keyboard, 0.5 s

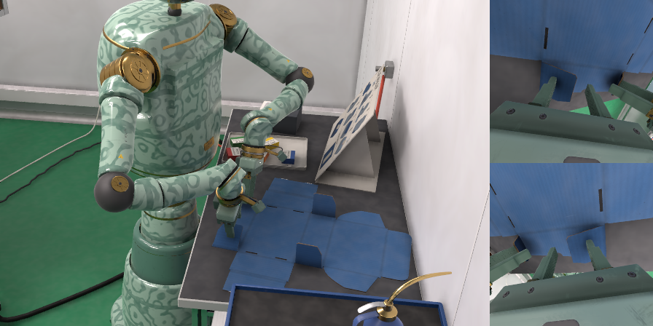R -1 1015 1386, 9 94 34, -26 35 -90, 56. L 35 1011 1515, -10 93 -35, -25 -36 -90, 56. Base. Camera 1912, 1 51 86, 100 -3 0

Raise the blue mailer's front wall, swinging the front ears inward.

R> d23 r19 s56 k11 j3 z29 L> d3 r14 w48 i12 l6 z5
